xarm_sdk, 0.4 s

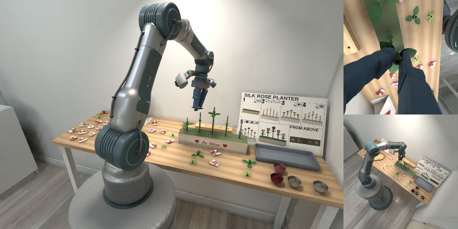R 526 -157 232, -16 10 -98, -83 52 18, 12. Base. Camera -380 -281 600, 87 25 -41, 27 -96 -2
arm.set_servo_cartesian([526.3, -156.7, 231.9, 169.3, 0.1, -122.0])
arm.set_gripper_position(111)
base.move(0.0, 0.0, 0.0)

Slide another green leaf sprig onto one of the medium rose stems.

arm.set_servo_cartesian([535.6, -164.7, 224.1, 169.8, -0.1, -123.0])
arm.set_gripper_position(0)
base.move(0.1, -0.2, 0.0)
